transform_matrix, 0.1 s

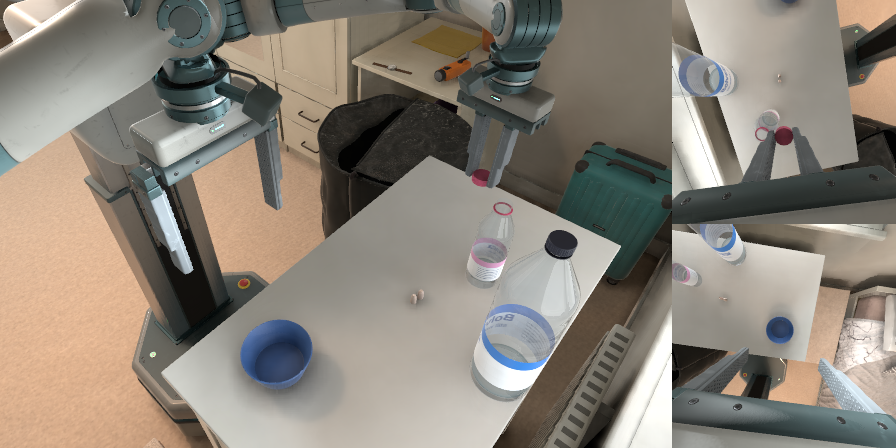R 580 -162 348, 0 0 -100, 0 -100 0, 128. L 707 254 243, -1 -1 -100, -100 9 1, 31. Camera 946 -364 749, -48 51 -71, 74 67 -2
right matrix: 1.000 0.000 -0.001 0.580 0.000 -1.000 -0.001 -0.162 -0.001 0.001 -1.000 0.348; gripper: 0.128
left matrix: -0.087 -0.996 -0.009 0.707 -0.996 0.087 -0.007 0.254 0.008 0.009 -1.000 0.243; gripper: 0.031

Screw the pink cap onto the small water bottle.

right matrix: 1.000 0.000 -0.001 0.581 0.000 -1.000 -0.001 -0.162 -0.001 0.001 -1.000 0.348
left matrix: 0.026 -1.000 -0.004 0.738 -1.000 -0.026 -0.001 0.255 0.001 0.004 -1.000 0.247; gripper: 0.022
